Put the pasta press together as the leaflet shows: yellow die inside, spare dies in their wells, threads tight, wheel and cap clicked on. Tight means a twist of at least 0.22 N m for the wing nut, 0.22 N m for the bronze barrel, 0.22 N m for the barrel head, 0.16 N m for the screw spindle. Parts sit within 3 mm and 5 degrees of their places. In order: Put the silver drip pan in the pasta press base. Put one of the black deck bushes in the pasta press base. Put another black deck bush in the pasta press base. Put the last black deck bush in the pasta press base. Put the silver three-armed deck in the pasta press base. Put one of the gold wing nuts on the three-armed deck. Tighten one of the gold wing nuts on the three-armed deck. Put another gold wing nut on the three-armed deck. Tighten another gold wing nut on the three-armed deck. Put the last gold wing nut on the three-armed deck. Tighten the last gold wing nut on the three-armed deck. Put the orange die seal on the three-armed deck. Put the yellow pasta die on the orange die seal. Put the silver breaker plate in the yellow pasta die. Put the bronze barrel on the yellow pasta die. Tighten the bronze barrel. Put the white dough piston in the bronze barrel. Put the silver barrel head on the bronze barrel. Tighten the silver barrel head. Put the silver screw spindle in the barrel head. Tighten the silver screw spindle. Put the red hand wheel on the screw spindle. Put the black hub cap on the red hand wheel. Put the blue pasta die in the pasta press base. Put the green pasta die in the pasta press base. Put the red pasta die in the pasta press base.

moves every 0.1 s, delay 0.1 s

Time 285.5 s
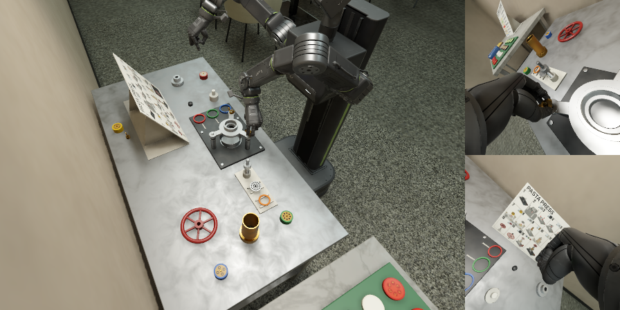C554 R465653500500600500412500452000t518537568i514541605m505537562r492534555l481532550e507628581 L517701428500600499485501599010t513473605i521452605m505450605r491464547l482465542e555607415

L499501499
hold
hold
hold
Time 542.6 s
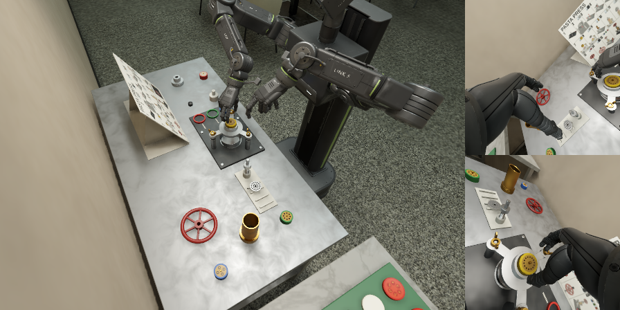C554 R498689440500600500448500415059t512504605i520575606m505575606r492534555l482533550e489621529 L523645400499600500594501534081t513510603i519412605m505411605r492466555l482467550e611613371

R499496504500501500500 L501504498t500499500i501500500m500501500
R496489510500503500500 L501512494500499500500i500501500m500502500
R492480517499506500500e506490521 L502522488
R488472524499508500500e508487529 L502531483500498500500t500499501m500502500
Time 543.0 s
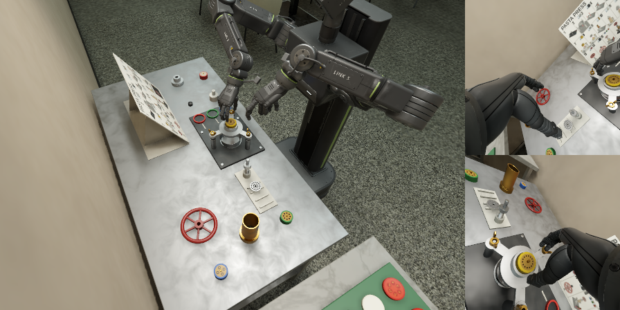C554 R497687441500600500446500416059t512504605i520575606m505575606r492534555l482533550e489621530 L523647399499600501594501534081t513509604i520415606m505412605r492466555l482467550e611614370

R485467531500510500500 L502538479500497500500i500499499
R482464536500511500500 L501543477499497500500t500498501i501496499
R481466541500511500500 L500546475499496500500t500496501i501496499m500501500
R480470544500512500500 L500547474t500492502i500499500m500504501r500500499l500500499
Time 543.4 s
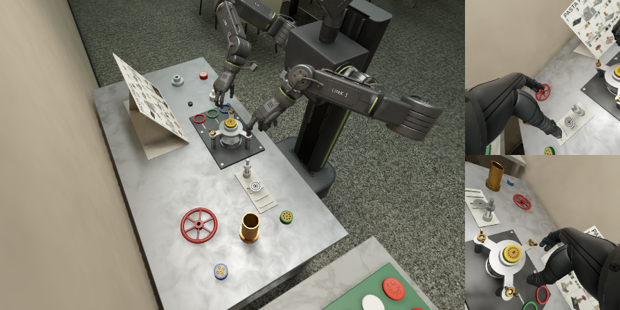C554 R492677450500600499438499422059t512504605i520575606m505575606r492534555l482533550e492617540 L524659392499600500593501537080t513507604i520416606m505414605r492466555l482467550e613620367

R479474548500512500500e514504548 L501547474500496500500t500498500i500501500m500503500r500500501l500500499e505522492
R479478550501511500500e515508549 L502548475500496500500t500499500i499500500m500501500r500500501
R478481552501511500500e516513548 L503549477t500496500i500501500m500502500r500500499l500500499
R477483552501511500500e516517546 L503551480499497500500t500500499i500503500r500499500l500500501e502528491
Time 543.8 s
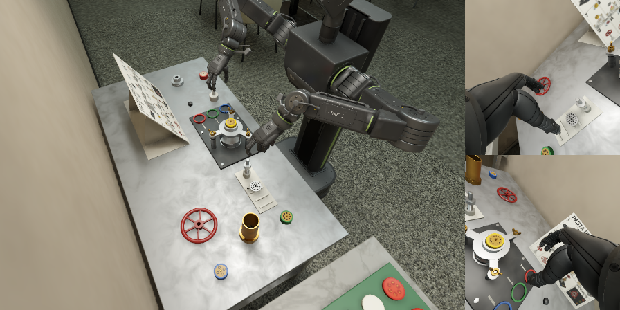C554 R486669465500600498429499430059t512504605i520575606m505575606r492534555l482533550e497618556 L523675384499600501591500541075t513503605i520415606m505417605r492466556l482467549e615627364

R475485552501511500500e516520543 L502553484499497500500t500499499m500503500r500499500e498529492
R475485551501511500500 L500555489499497500500t500503500m501500500r500500501e494530492
R475486551501511500500 L499556493500496500500t500496501m500503500r500500499l500500499e491527493
R475485551501511500500 L499557497t500498500i500501500r500501500l501500500e488524495
